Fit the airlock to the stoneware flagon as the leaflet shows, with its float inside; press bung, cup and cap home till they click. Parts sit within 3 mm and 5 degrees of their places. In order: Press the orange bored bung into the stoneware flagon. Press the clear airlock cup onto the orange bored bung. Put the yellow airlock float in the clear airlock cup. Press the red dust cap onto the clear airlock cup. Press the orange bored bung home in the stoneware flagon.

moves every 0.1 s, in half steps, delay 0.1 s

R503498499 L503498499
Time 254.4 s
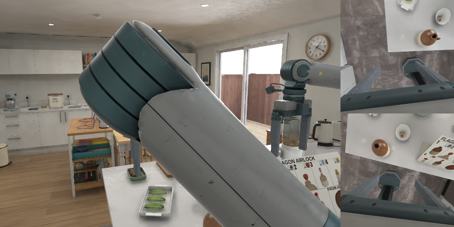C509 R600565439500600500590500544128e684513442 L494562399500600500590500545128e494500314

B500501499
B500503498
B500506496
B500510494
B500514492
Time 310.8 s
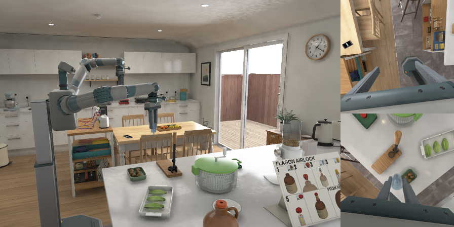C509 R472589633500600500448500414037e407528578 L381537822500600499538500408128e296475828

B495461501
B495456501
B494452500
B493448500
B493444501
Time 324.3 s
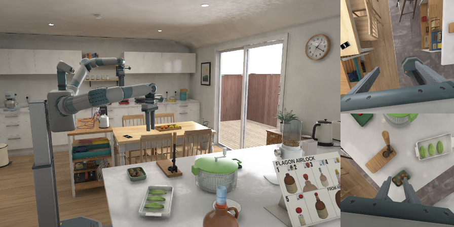C509 R467589624500600500454500411043e403529568 L384537816500600499537500407128e299475823

B504527500
B503521500
B501515500
B501510499
hold
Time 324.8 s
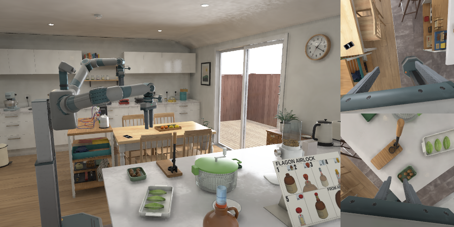C509 R464589638500600500453500412043e400529582 L381537830500600499537500407128e296475837

B503500500
B507499500
B512500500
B517500500
B522500500
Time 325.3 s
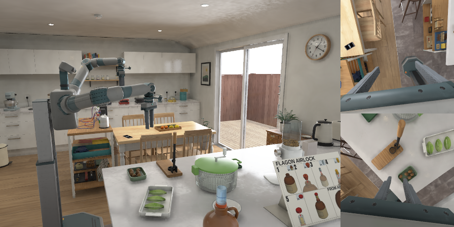C509 R466589638500600500453500412043e402529584 L383536830500600500537500407128e299475839

B526500499
B531500499
R496498499 B535500499
B539500499
B542500499
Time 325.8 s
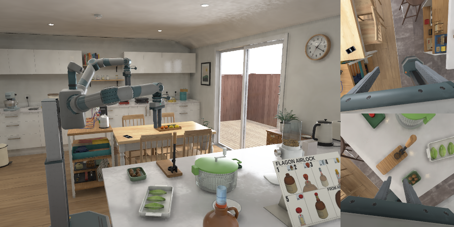C509 R480589644500600500453500412043e416529589 L398536836500600500537500407128e313475844

B545500499
B548500499
B551500499
B553500499
B555500499
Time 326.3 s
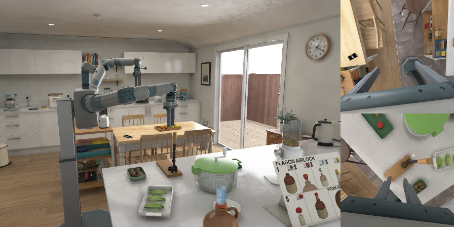C509 R504590652500600500453500412043e439529597 L422536845500600500536500407128e337475853

B556500499
B557500499
B557500499
B557500499
B556500499
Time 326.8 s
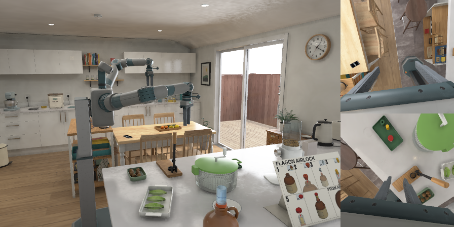C509 R533590663500600500452500412043e467529608 L452537855500600500536500407128e367475864

B556500499
B554500499
B552500499
B550500499
B548500499
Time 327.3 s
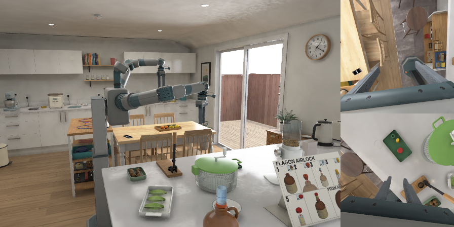C509 R561590673499600500452500412043e495529618 L480537866499600500536500407128e395475875

B545500499
B541500499
B537500499
B533500499
B529500499
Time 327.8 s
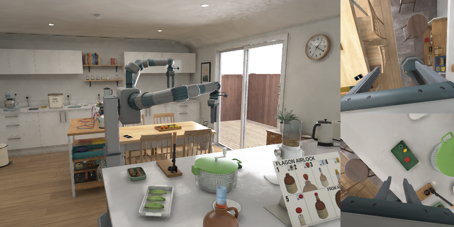C509 R583590680499600500452500412043e517529626 L503537874499600500535500406128e418475883

B525500500
B521500500
B516500500
B510500500
B505500500
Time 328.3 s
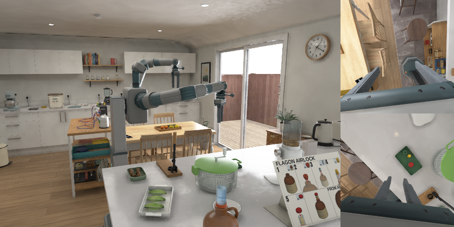C509 R595590685499600500452500413043e529529630 L516537878499600500535500406128e430475888

hold
hold
hold
hold
hold
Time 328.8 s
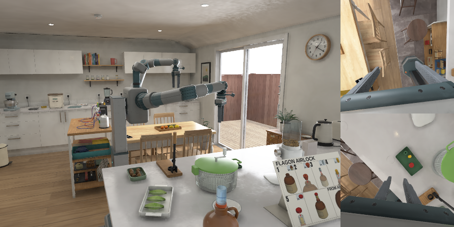C509 R595589685500600500452500413043e530529631 L516536878500600500535500406128e431475888

R506524485500498500500
R508548467500496500500 L496498500
R513576447500490500500
R519590439500486500500
R524600436501482498500
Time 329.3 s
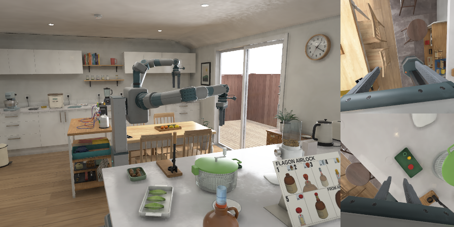C509 R598597680499600500454500411043e529533629 L516537878500600500535500406128e432475888

R526604437501482498500
R524604436499480497500e503534497
R521604437499478497500e504530500
R520604439499478497500
R520606441501480498500
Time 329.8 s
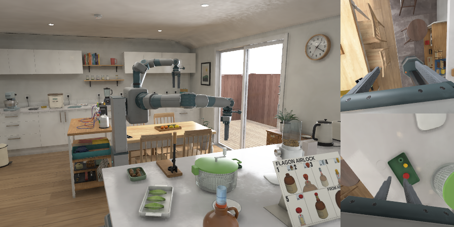C509 R604621666499600500468500405043e529542627 L517536878500600500535500406128e432475888

R518610445501482498500
R516610452500486500500
R511596466498490499500
R506574479
R500542489
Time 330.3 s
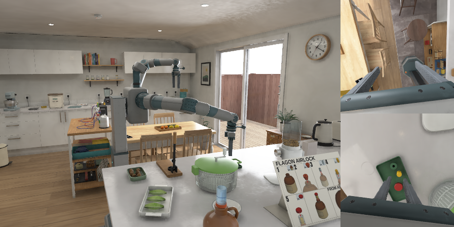C509 R608646654499600500481500402043e532551629 L517536878500600500535500406128e432475888

R497516497
hold
hold
hold
hold
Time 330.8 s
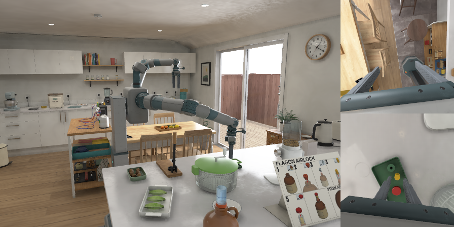C509 R608651652499600500481500402043e532553630 L516536878500600500535500406128e431475888

hold
R499496502
R499496504
hold
hold
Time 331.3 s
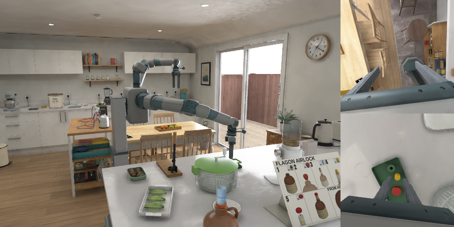C509 R609651653499600500481500402043e532553630 L516536878500600500535500406128e432475888

R497498501
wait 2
R497518501
R498538499
R498548499e515516518
R500542500
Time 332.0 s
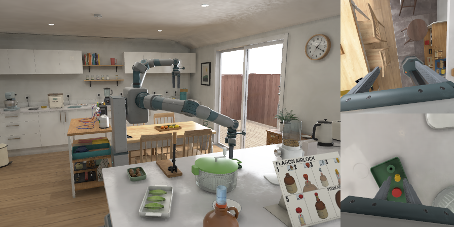C509 R609656653499600500481500402043e533555631 L516536878500600500535500406128e432475888

R498526499
hold
hold
R497496501
hold
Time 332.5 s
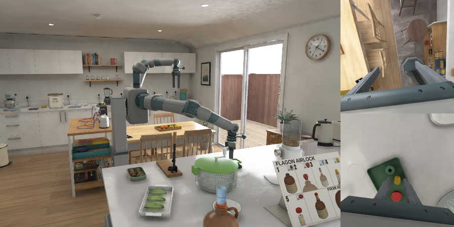C509 R609661652499600500481500402043e534556632 L516536878500600500535500406128e432476888

R499496502501500498478
hold
hold
R496498500500500500500
R496486500
R495464502500502500496
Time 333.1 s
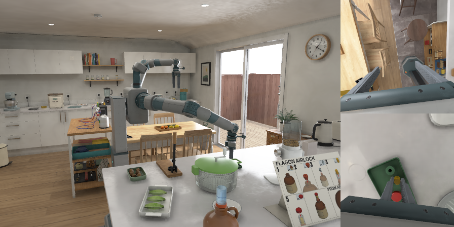C509 R609661652500600500481500402024e534556632 L517536878500600500535500406128e432476888

R494442504500504500500
R491430507500506500500
R482422519500508500500
R468418539500512500500
R456414556499516502500
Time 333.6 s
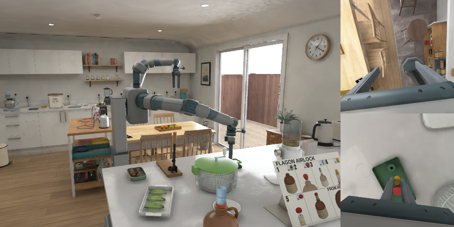C509 R608649654500600500478500402024e531552629 L516536878500600500535500406128e432476888

R447414568499518502500
R443414573499518502500e485466488
R439418573501518503500e488468491
R438420575501518503500
R438422575501518503500
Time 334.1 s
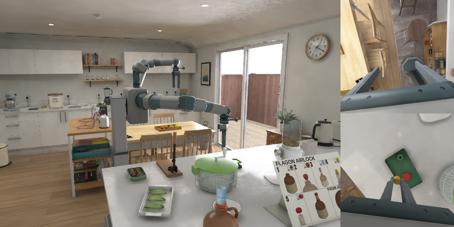C509 R597631668501600499465500406024e526545624 L516536878500600500535500406128e432475888

R439422578501516503500
R437424577501514503500
R442432570499510502500
R450444558500506500500
R464462540
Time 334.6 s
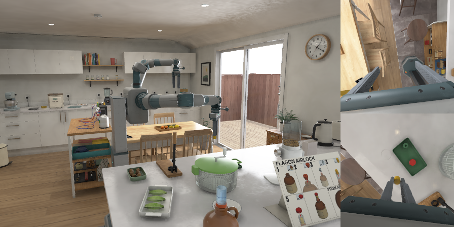C509 R584614684500600500454500411024e525540623 L516536878500600500535500406128e432476888

R480480520
R491492507
hold
hold
hold
